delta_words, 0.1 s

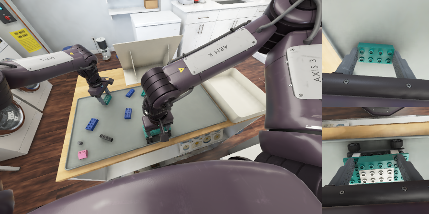R -11 458 198, 0 100 0, -94 0 -33, 78. L -340 511 432, 0 100 0, -16 0 -99, 62. Base. Head -12 54. Camera 539, 0 81 58, 100 0 0

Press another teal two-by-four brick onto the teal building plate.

R up 20 away 3 tipaway 0 L right 0 tipaway 0 close 10 B500500500
